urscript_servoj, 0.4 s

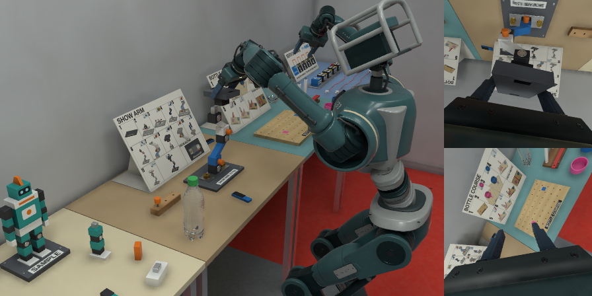R joints 124 74 -82 104 -100 106 78, 440 -443 405, 52 -25 -82, -74 -61 -29, 58. L joints 136 21 -116 93 100 -63 60, 551 56 347, 59 -7 -81, 15 99 2, 80. Torso joints 275. Base. Camera -256 1430 861, 46 -78 -42, -86 -51 0
servoj([2.1695, 1.2963, -1.4326, 1.8129, -1.7452, 1.8520, 1.3600]) # right
rq_move(122) # right
servoj([2.3675, 0.3605, -2.0284, 1.6197, 1.7515, -1.1023, 1.0409]) # left
rq_move(71) # left
set_torso([0.275])
set_base([0.000, 0.000, 0.0000])

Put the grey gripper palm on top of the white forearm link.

servoj([2.1706, 1.2960, -1.4317, 1.8116, -1.7442, 1.8534, 1.3591]) # right
servoj([2.3460, 0.2751, -2.0781, 1.5247, 1.6816, -1.0988, 1.1976]) # left
rq_move(93) # left
